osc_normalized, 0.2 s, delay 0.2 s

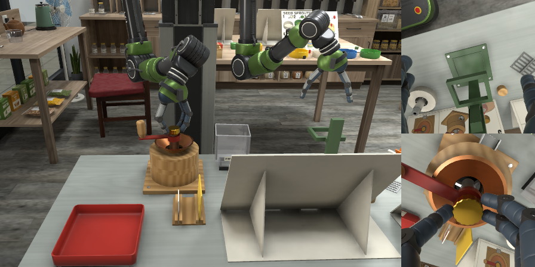R 458 -57 922, 0 0 -100, -52 85 0, 32, tips 0 -26 146, 12 24 147, -12 23 147. L 365 448 990, 0 0 -100, 36 93 0, 126, tips 0 75 145, 12 -74 147, -12 -74 147. Base. Camera 1419 -36 1356, -90 6 -43, 6 100 1

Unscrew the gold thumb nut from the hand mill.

[0.001, 0.001, -0.003, -0.001, 0.001, 0.120, 0.57, 0.000, 0.010, -0.002, 0.000, -0.003, 0.001, 0.000, 0.002, 0.000, 0.000, 0.000, 0.000, 0.000, 0.000, 0.000, -1.00, 0.000, 0.000, 0.000, 0.000, 0.000, 0.000, 0.000, 0.000, 0.000, 0.000, 0.000, 0.000]
